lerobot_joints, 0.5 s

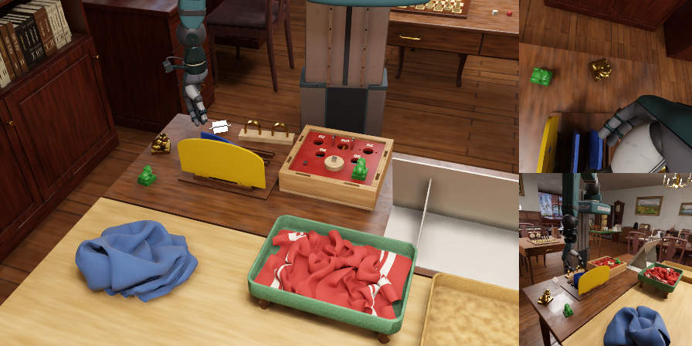R joints 70 65 107 8 73, 235 -379 166, 48 36 -80, -64 -48 -60, 44, tips 15 17 124, 21 76 126, 4 76 126. Torso joints 936. Base. Camera 1458 5 972, -77 -15 -62, -15 99 -5
{"j1.pos": 70.2, "j2.pos": 65.4, "j3.pos": 106.6, "j4.pos": 8.0, "j5.pos": 72.9, "grip.pos": 46, "thumb_x.pos": 15.0, "thumb_y.pos": 17.4, "thumb_z.pos": 124.2, "index_x.pos": 21.1, "index_y.pos": 76.4, "index_z.pos": 125.8, "middle_x.pos": 4.2, "middle_y.pos": 75.9, "middle_z.pos": 125.5, "t1.pos": 936.2, "forward.pos": 0.0, "left.pos": 0.0, "turn_left.pos": 0.0}

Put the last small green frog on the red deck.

{"j1.pos": 68.8, "j2.pos": 64.8, "j3.pos": 98.6, "j4.pos": 16.6, "j5.pos": 28.1, "grip.pos": 46, "thumb_x.pos": 15.0, "thumb_y.pos": 17.4, "thumb_z.pos": 124.7, "index_x.pos": 21.1, "index_y.pos": 76.6, "index_z.pos": 125.8, "middle_x.pos": 4.2, "middle_y.pos": 75.9, "middle_z.pos": 125.6, "t1.pos": 936.1, "forward.pos": 0.1, "left.pos": 0.0, "turn_left.pos": 0.0}
